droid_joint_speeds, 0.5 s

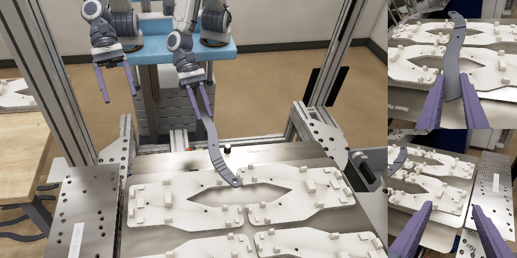R joints 5 6 123 99 17 71, 792 -158 244, 80 22 -56, 24 -97 -3, 61. L joints -28 23 121 67 -39 141, 803 67 158, 84 21 -50, 23 -97 -1, 22. Torso joints 747. Camera 1413 -27 719, -70 7 -71, 11 99 0

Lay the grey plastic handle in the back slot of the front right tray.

[-0.48, 0.51, -0.65, 0.79, -0.95, -0.08, 0.33, -0.10, 0.13, 0.13, -0.53, -0.06, 0.44, 1.00, 0.000]
